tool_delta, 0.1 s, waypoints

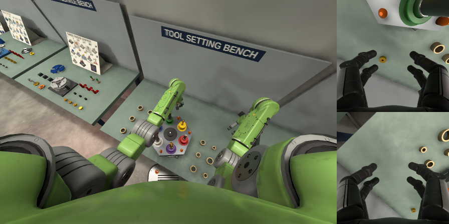R 436 689 275, -1 100 0, -87 -1 -50, 67, tips 18 -41 147, 18 41 147, -18 41 147, -18 -41 147. L 37 719 479, -3 98 18, -99 0 -13, 70, tips 18 43 146, 18 -43 147, -18 -43 147, -18 43 147. Base. Head 0 60. Camera 871, -1 87 50, 100 1 0

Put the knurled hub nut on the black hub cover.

R495504498501501499501t500500500i500499500m500500500r500501500 L499506500500500500501i500499500m500500500r500500500 B530558439 E501499
